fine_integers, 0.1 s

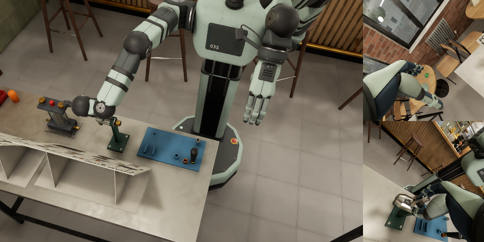R 463 -372 188, -1 -5 -100, -96 27 0, 27, tips 13 19 105, 20 60 105, 5 57 105, -8 37 47. L 551 113 552, 0 0 -100, -100 0 0, 81, tips 13 10 103, 18 -89 104, 3 -89 105, -11 -90 102. Base. Camera 1042 43 1126, -56 -12 -82, -27 96 4
46334,-37216,18780,18687,-24765,514,2712,1322,1888,10456,1983,5976,10522,482,5745,10532,-825,3663,4695,55122,11327,55187,-22215,22213,38,8060,1260,1029,10332,1775,-8900,10427,337,-8949,10526,-1057,-9013,10209,0,0,0

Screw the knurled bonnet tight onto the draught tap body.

46385,-37359,18704,12513,-28377,253,1260,1503,3591,9957,1851,5007,10299,530,5107,10336,-824,3671,4697,55130,11320,55163,-22222,22221,55,8060,1260,1029,10332,1775,-8899,10427,337,-8949,10526,-1057,-9013,10209,-17,-5,2
